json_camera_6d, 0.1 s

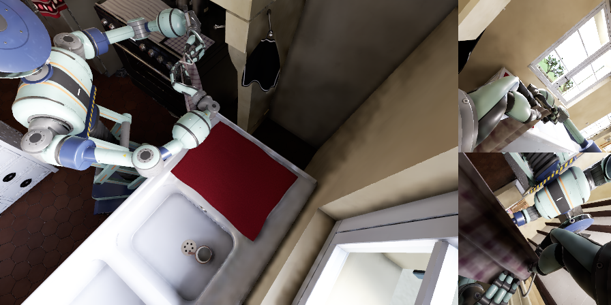R -202 -350 887, -14 -99 2, -99 13 -10, 0, tips 15 38 126, 21 52 126, 2 52 126, -12 47 122. L -177 -404 907, -51 81 -29, -86 -48 18, 0, tips 15 -40 125, 21 -52 126, 1 -51 127, -13 -48 122. Camera 1842, 4 -41 -91
{"right": {"position": [-0.202, -0.350, 0.887], "rotation": [-0.097, 0.038, 0.995, -0.986, 0.134, -0.102], "gripper": 0.000, "thumb": [0.015, 0.038, 0.126], "index": [0.021, 0.052, 0.126], "middle": [0.002, 0.052, 0.126], "ring": [-0.012, 0.047, 0.122]}, "left": {"position": [-0.177, -0.404, 0.907], "rotation": [-0.005, -0.346, -0.938, -0.859, -0.480, 0.181], "gripper": 0.000, "thumb": [0.015, -0.040, 0.125], "index": [0.021, -0.052, 0.126], "middle": [0.001, -0.051, 0.127], "ring": [-0.013, -0.048, 0.122]}}

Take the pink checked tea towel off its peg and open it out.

{"right": {"position": [-0.202, -0.350, 0.887], "rotation": [-0.097, 0.039, 0.995, -0.986, 0.134, -0.102], "gripper": 0.000, "thumb": [0.019, 0.075, 0.108], "index": [0.018, 0.030, 0.116], "middle": [0.004, 0.042, 0.120], "ring": [-0.012, 0.047, 0.122]}, "left": {"position": [-0.177, -0.404, 0.907], "rotation": [-0.005, -0.346, -0.938, -0.858, -0.480, 0.182], "gripper": 0.000, "thumb": [0.019, -0.073, 0.109], "index": [0.019, -0.030, 0.116], "middle": [0.005, -0.039, 0.120], "ring": [-0.012, -0.047, 0.122]}}
